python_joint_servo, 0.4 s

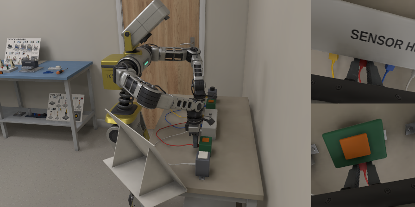R joints 85 54 -111 109 -104 66 -122, 406 -243 43, 5 0 -100, -1 -100 0, 17. L joints 86 20 -112 99 -100 68 -99, 405 49 46, 5 0 -100, -1 -100 0, 17. Torso joints 454. Base. Camera 529 -1581 806, -22 90 -37, 98 22 -4
right.servo_j([1.487, 0.950, -1.941, 1.896, -1.817, 1.148, -2.122])
right.gripper.move(0.017)
left.servo_j([1.509, 0.353, -1.948, 1.725, -1.745, 1.182, -1.724])
left.gripper.move(0.017)
torso.move(0.454)
base.move(0.000, 0.000, 0.000)

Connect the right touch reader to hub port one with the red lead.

right.servo_j([1.478, 0.923, -1.934, 1.840, -1.810, 1.132, -2.147])
right.gripper.move(0.000)
left.servo_j([1.500, 0.346, -1.950, 1.675, -1.758, 1.168, -1.757])
left.gripper.move(0.000)
